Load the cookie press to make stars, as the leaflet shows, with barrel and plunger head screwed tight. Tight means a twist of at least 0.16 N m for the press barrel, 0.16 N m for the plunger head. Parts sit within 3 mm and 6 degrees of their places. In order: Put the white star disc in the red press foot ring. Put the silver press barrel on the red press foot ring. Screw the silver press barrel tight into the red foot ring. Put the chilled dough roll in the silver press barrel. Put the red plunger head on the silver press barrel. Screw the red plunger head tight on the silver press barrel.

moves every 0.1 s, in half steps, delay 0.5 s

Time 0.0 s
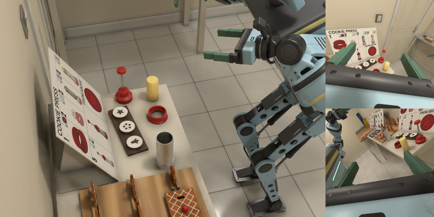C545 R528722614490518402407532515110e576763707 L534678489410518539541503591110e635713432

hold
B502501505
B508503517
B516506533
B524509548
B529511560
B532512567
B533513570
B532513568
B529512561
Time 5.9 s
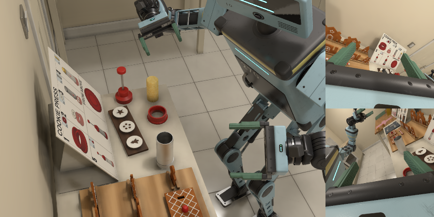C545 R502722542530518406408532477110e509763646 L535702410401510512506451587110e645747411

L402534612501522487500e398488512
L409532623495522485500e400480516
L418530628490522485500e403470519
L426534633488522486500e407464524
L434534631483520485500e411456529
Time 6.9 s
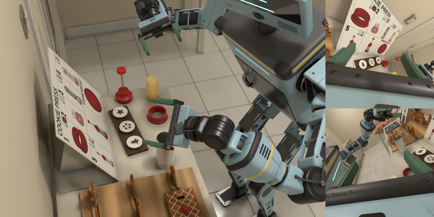C545 R502722542530518406408532477110e510763646 L483723465419533549524443579110e593742417

L480538577469508493500e449448544
L483538564469506493500e456450544
L486534552471506494500e465452540
L488534540473506495500e471458537
L489528531475504499500e474460536
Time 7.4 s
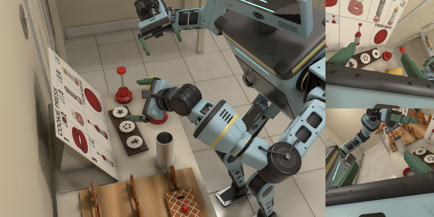C545 R502722542530518406408532477110e509763646 L474733492429551549530459586110e574728428

L490524524477502500500e478466533
L492520518479502499500e482468531
L495518513482502499500e489474523
L496512507486500501500e492478518
L495510504488500500500e495486513
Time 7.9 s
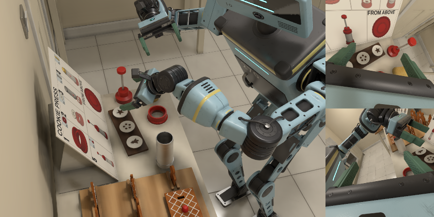C545 R502722542530518406408532477110e510763646 L470743507435566537534482592110e564716439

L498504503e494492510
L499502502497500501500e497494505
L500502500
L500500500500500500500
hold
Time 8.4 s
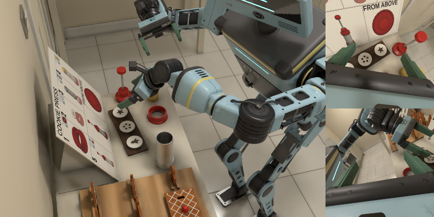C545 R502722542530518406408532477110e510763646 L468748511435571526535498594110e561710445

L500500500
L495508504500500500488
L485526514
L473548526500500500475
L462566533
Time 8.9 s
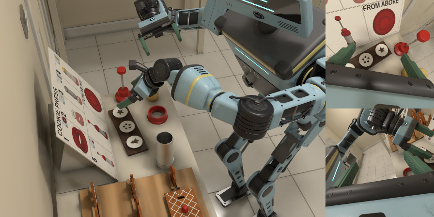C545 R502722542530518406408532477110e510763646 L468748511435572524535500594110e561709446

L462568533500500500484
L469554528
L480534518
L490516508
hold
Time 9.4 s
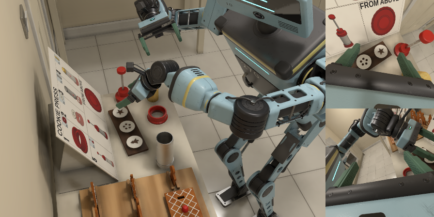C545 R502722542530518406408532477110e510763646 L464755515435572525535500594078e556715452

hold
L502524501
L502548501
L503554502
L502544501
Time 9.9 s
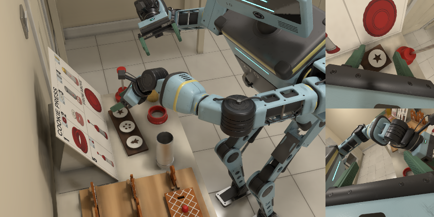C545 R502722542530518406408532477110e510763646 L458766520435572525535500594068e553720458

L502526501
hold
hold
L499500497500500500484
hold
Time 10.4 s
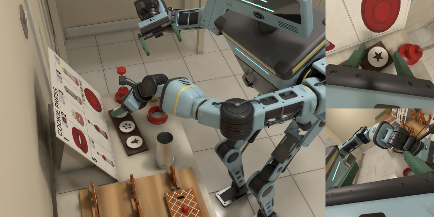C545 R501722542530518406408532477110e510763646 L458774520435572525535500594068e553726458

L500500500
hold
hold
L500500500500500500496
hold
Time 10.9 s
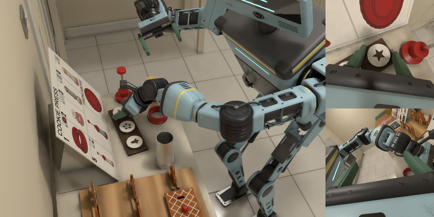C545 R502722542530518406408532477110e510763646 L458777520435572525535500594055e553726458

hold
L504480500e499482497
L514464499e506468485
L544464496500504500500
L574478497500506500500
L588488496501506498500
L591496496501506498500
L591500496500508500500
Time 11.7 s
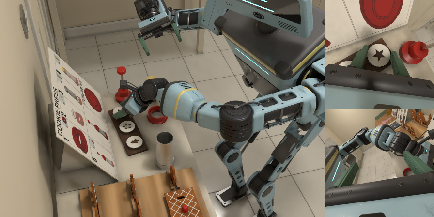C545 R501722542530518406408532477110e510763646 L459774520435572525535500594054e554723457

L585500497498508499500e531494456
L569500497e524494468
L549502499501502498500e519494476
L526502499
L509500501500502500500
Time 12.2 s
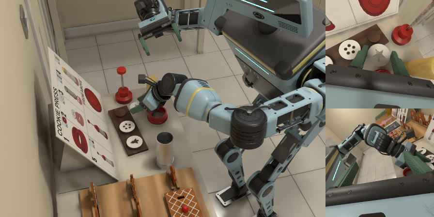C545 R502722542530518406408532477110e510763646 L479770519436572528540500592054e562720442

hold
hold
L498508499
L497516501
L498520503
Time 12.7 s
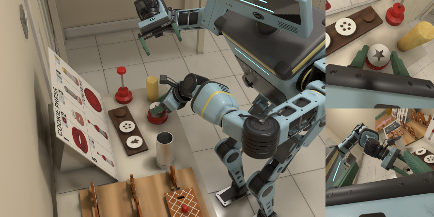C545 R502722542530518406408532477110e509763646 L493769519437572530543500590054e566718436

L499518502
hold
L500504500
hold
hold
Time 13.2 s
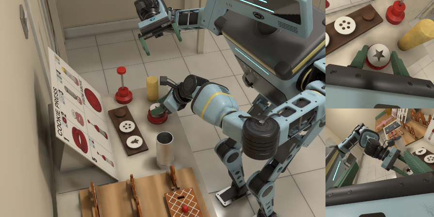C545 R502722542530518406408532477110e510763646 L492772519438572530543500590054e566720437

R501478491506498510500 L500500500500500500514
R500458481509496519495 L500498500
R501450475512496523500e443426478 L502492497501500503500
R499454474512496523500e441448454 L505488496502502504500
R499454474513494526500e438462431 L508486495504502505500
R501458463514492527497e434470403 L514488492507504509506
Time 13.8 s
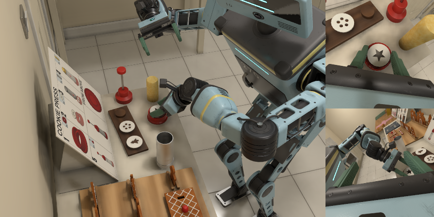C545 R502721542530518406408532477110e507760646 L492774519437572530543500590056e566722437

R499466446517490531500e434470375 L522492487510506515500
R499474430517488533500e442458366 L527496481512508519508
R501486415520484537500 L531496479513510522500
R500498405522482538495 L534494478514510524507
R501502401521480536500 L533496480514510527500
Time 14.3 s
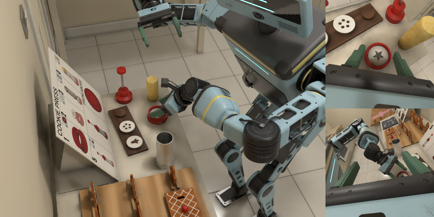C545 R501709535528536411404513475102e491747631 L494771518436569532544499590074e568722434

R500504398522480534497 L528502484515508525503
R500506398522478534500 L517508491511506520500e552574482
R501506401523476532497 L506512497508504514500e534562497
R500506402524474530500 L500510500505502508500
R500506402522472529497
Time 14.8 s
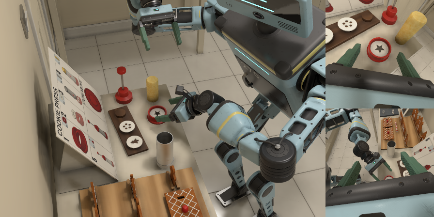C545 R501705514525560424409488461097e480732597 L502770513427552545552499586089e583735422

R501514403523470528500e540424412 Le500502500
R500524409526468527497e549424420
R498544425526466527500e551450421
R499566443527464525497e547478428
R495588465527464521500e534496450
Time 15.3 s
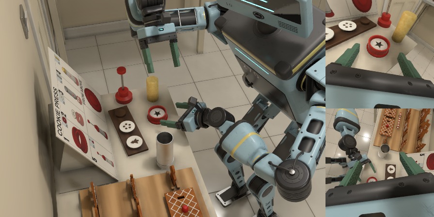C545 R502706487518582445427474437088e484714568 L505772511423538551555499583092e591747420

R495602481527466518497e522504467
R497606489526468515500
R500598493527468514500
R499584495523474509500
R499558497515482506500
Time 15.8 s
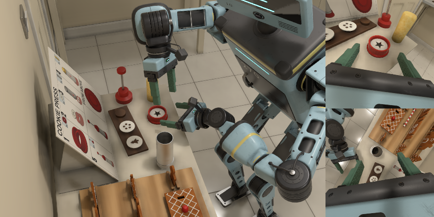C545 R501718467509596473457479412082e497703549 L505772511423537551555499583092e591747420

R498530499508490502500
hold
hold
hold
R502520501 L485508510e490518513
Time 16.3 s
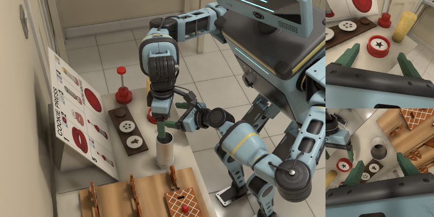C545 R500743465501600498484498401079e502709541 L505772511423538551555499583092e591747420

R502542501499500502494 L469518521500500500494e478536526
R501558503 L458524528e474550536
R499558502500502500492 L456522527499500502493e476552541
R500552500 L461520526e479546539
R501542498 L469516521e484538535
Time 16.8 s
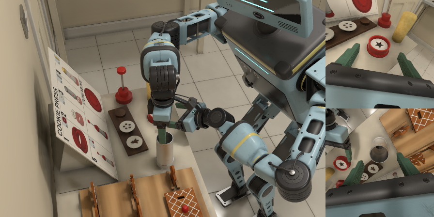C545 R500745465501600500487500401079e502710540 L504772511423538551555499583092e590748421

R500524500 L482508510e491522520
Le499508506
hold
R501498498500500500483 L500500500500500500480
hold
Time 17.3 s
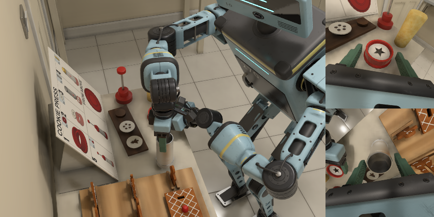C545 R501760465500600500487500401069e499718542 L494778519423537552556500583081e584760431

R500500500
hold
hold
R500500500500500500494
L503502499501500498490
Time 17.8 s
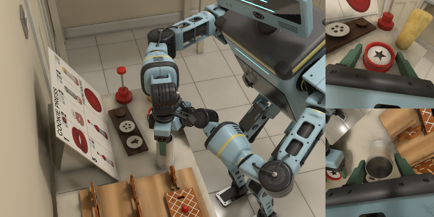C545 R501762465500600500487500401060e499718541 L492778519423537551555500583070e584761431

hold
hold
hold
hold
R501476503500494500500
R500450504500488500500
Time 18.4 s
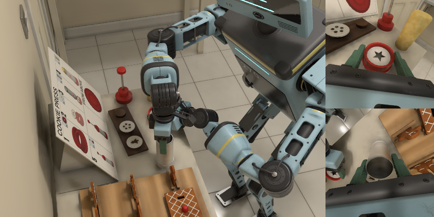C545 R501762465500600500487500401056e499718542 L492778519423537552556500583068e584761431

R499422506500480500500
R499406509500472500500e511438502 Le500500500
R500398512500468500500e515424502
R499396513500466500500e520420509
R501398514500466500500e525424505
R500400516499466502500e527426509
R497408533499462502500e515430525
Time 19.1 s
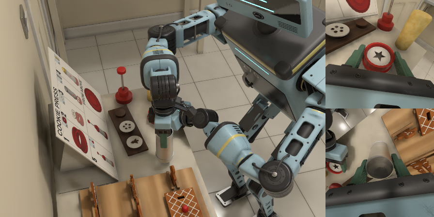C545 R501750466500600500498500400056e500709542 L492778519423537552556500583068e584761431

R494420554500460500500e494446545
R488444576498460499500e469458572
R486468591500462500500e455470592
R485488600500464500500e450486601
R487498601500466500500
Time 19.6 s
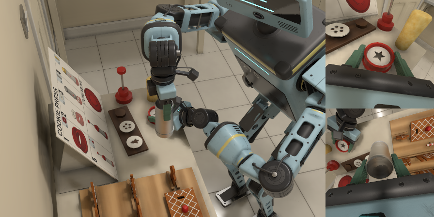C545 R500723470500600500529500404056e506689545 L492778519423537552556500583068e584761431

R487508601500464500500
R487520597501462498500
R489546582503462499500
R490572564502460501500e468544567
R493590540500462500500e472550551
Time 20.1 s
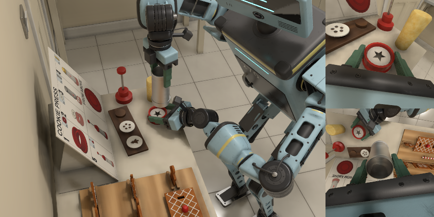C545 R497712493500600499561500421056e495683569 L492778519423537552556500583068e584761431

R496596523500466500500e476554537
R498598515500468500500e480556523
R497594512500470500500e483552520
R497576510501476498500e489538514
R499552506500482500500
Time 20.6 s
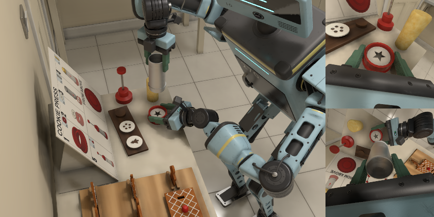C545 R494724514499600500585500448056e485693589 L492778519423537552556500583068e584761431

R501526503500490500500
hold
R500500500
hold
R500502500
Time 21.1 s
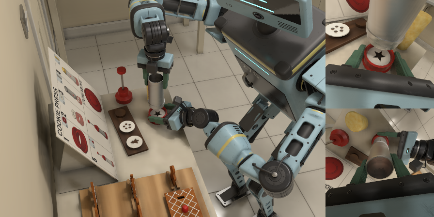C545 R494747518500600500596500473056e481705594 L492778519423537552556500583068e584761431

R503514499
R504526500
R504530500
R503526499500508500500
R500514500500546500500
R499508502500586500500
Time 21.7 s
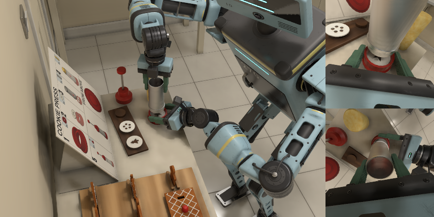C545 R494750518500600500597500475056e481706594 L492778519423537552556500583068e584761431

R499508502501606498500e502488504
R499508502501612498500e502486504
R499508502501612498500e502488504
R499508502501612498500
R499508502501612498500
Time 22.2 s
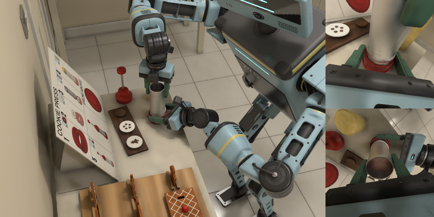C545 R495755518500600500589500454056e481708594 L492778519423537552556500583068e584761431

R499508502501610498500
R499508502501612498500e503486502
R499508502501612498500e504484500
R499508502501612498500e503488502
R499508502501612498500e503488502
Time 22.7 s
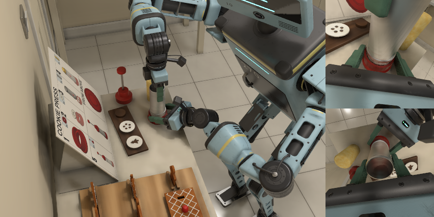C545 R495756518500600500508500400056e482704594 L492778519423537552556500583068e584761431

R499508502501612498500
R499508502501612498500
R501508503501612498500
R501508503501612498500e505484499
R499508502501610498500e507478500
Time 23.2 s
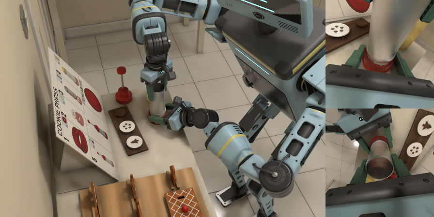C545 R495756518500600500419500442056e483700595 L492778519423537552556500583068e584761431

R499508502501610498500
R501508503501612498500
R502508501501612498500
R502508501501612498500e506484497
R502508501499612497500e508480498
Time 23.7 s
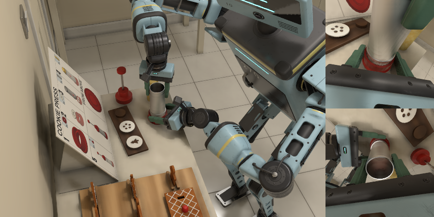C545 R495756518499600500408500539056e484696595 L492778519423537552555500583068e584761431

R502508501499612497500e507482500
R500508500499612497500e508482498
R500508500499612497500e509482496
R502508501499604497500e508484498
R500508500501566498500
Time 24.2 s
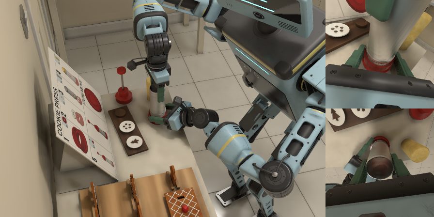C545 R495756518499600500485500599056e486691594 L492778519423537552556500583068e584761431

R500506500501526498500
hold
hold
R502508501501500498515
R502508501500500500511
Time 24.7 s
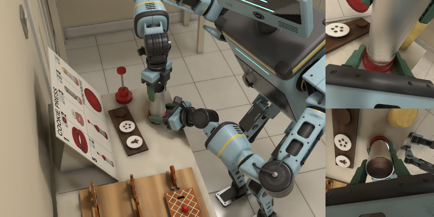C545 R495756518500600500573500568056e488686594 L492778519423537552556500583068e584761431

hold
hold
R498498499501492498500
R498500499500454500500
R500500500500414500500
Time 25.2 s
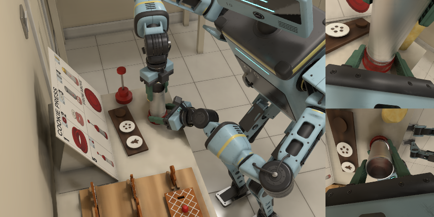C545 R495757518500600500576500565070e488686594 L492778519423537552556500583068e584761431

R499502502500394500500
R498500499498390499500e492518502
R500500500500390500500
R500500500499390502500
R499502502500390500500
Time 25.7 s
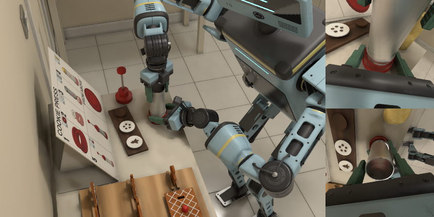C545 R495757518500600500560500580067e487689594 L492778519423537552556500583068e584761431

R499500502500390500500e495516501
R500500500498390499500
R500500500498390499500
R498502499499390502500e495516501
R500502500499390502500
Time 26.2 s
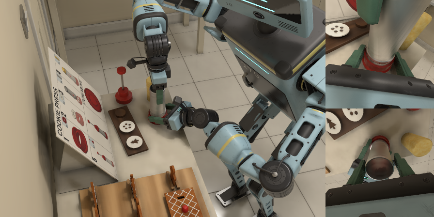C545 R495757518500600500463500593067e484695595 L492778519423537552556500583068e584761431

R500500500500390500500
R499500502500390500500e496516500
R500500500500390500500
R500500500500390500500e496512502
R498502499498390499500
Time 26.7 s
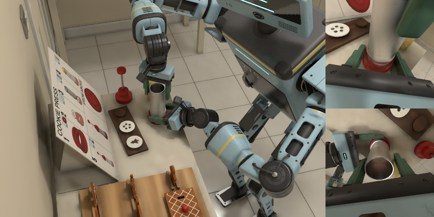C545 R495757518500600500401500516067e483699595 L492778519423537552556500583068e584761431

R498500499498390499500e497510501
R500502500500390500500
R500500500499390502500
R500502500500390500500e498512496
R500500500500398500500
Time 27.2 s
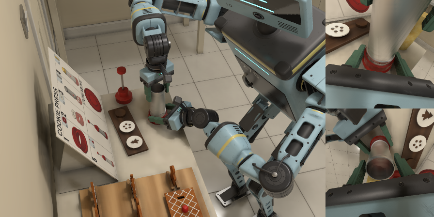C545 R495757518500600500435500424067e482703595 L492778519423537552556500583068e584761431

R500500500500436500500
R500500500500476500500
hold
R500500500500500500485
hold
